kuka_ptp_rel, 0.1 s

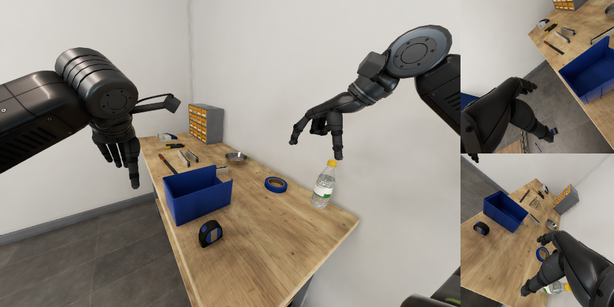R joints 40 112 13 102 114 -94 16, 304 -449 329, 0 0 -100, 100 0 0, 96, tips 15 -12 123, 23 106 124, 6 106 125, -10 40 68, -21 38 62. L joints 112 3 -66 76 64 -106 65, 525 -53 254, 0 0 -100, -100 0 0, 96, tips 15 12 123, 21 -106 124, 4 -106 125, -13 -107 122, -28 -104 102. Torso joints 230. Camera 122 -56 454, 75 -54 -39, -56 -83 5

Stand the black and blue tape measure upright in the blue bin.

R: PTP_REL {A1 -0.55, A2 -0.27, A3 -0.15, A4 2.24, A5 -0.38, A6 1.46, A7 1.96}
R: SET_index({index_x 0.0, index_y -2.0, index_z 0.5})
